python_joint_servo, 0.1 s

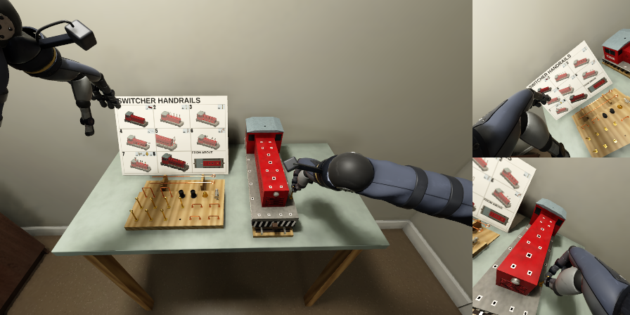R joints 75 58 -80 127 -137 73 -98, 511 -181 932, 9 16 -98, 99 -11 7, 0, tips 16 41 124, 17 53 126, 6 44 67, -10 42 59, -22 41 54. L joints 74 43 -27 105 57 -115 33, 538 288 1153, 0 0 -100, -100 0 0, 96, tips 15 12 123, 21 -106 124, 4 -106 125, -13 -107 122, -28 -104 102. Torso joints 652. Base. Camera 133 -2 1373, 76 -2 -65, -2 -100 0
right.servo_j([1.302, 1.019, -1.403, 2.215, -2.387, 1.277, -1.709])
right.gripper.move(0.000)
right.move_thumb(0.016, 0.041, 0.124)
right.move_index(0.017, 0.053, 0.126)
right.move_middle(0.006, 0.044, 0.067)
right.move_ring(-0.010, 0.042, 0.059)
right.move_little(-0.022, 0.041, 0.054)
left.servo_j([1.287, 0.757, -0.469, 1.836, 1.002, -2.013, 0.583])
left.gripper.move(0.096)
left.move_thumb(0.015, 0.012, 0.123)
left.move_index(0.021, -0.106, 0.124)
left.move_middle(0.004, -0.106, 0.125)
left.move_ring(-0.013, -0.107, 0.122)
left.move_little(-0.028, -0.104, 0.102)
torso.move(0.652)
base.move(0.000, 0.000, 0.000)

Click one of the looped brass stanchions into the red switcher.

right.servo_j([1.303, 1.015, -1.404, 2.208, -2.382, 1.277, -1.713])
right.move_thumb(0.017, 0.047, 0.123)
right.move_index(0.017, 0.048, 0.124)
left.servo_j([1.289, 0.756, -0.471, 1.832, 1.000, -2.012, 0.582])
